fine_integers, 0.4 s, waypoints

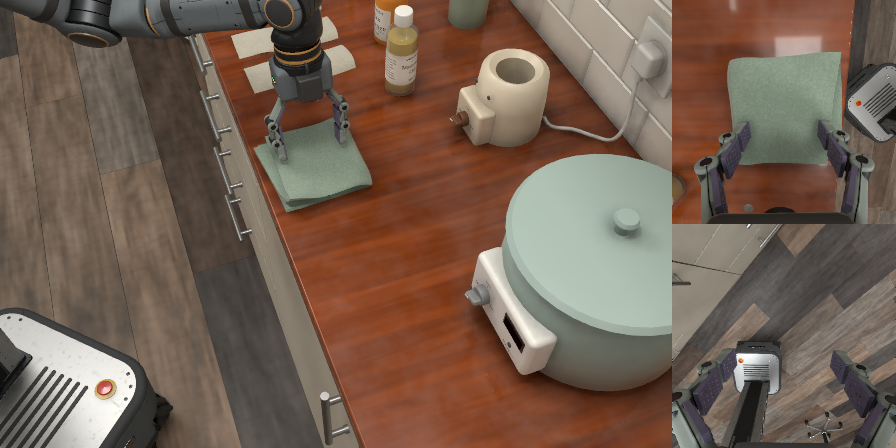R 641 -216 944, 0 0 -100, 0 -100 0, 106. L 545 403 920, 13 -12 -98, -70 -71 0, 81. Camera 916 -246 1707, -28 53 -80, 90 43 -3
64118,-21577,94433,31404,1,-43,10594,54453,40282,92012,28351,-11665,2535,8108

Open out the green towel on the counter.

64045,-21667,94473,31411,-8,-18,10600,52021,35297,95054,28699,-11899,3400,8014
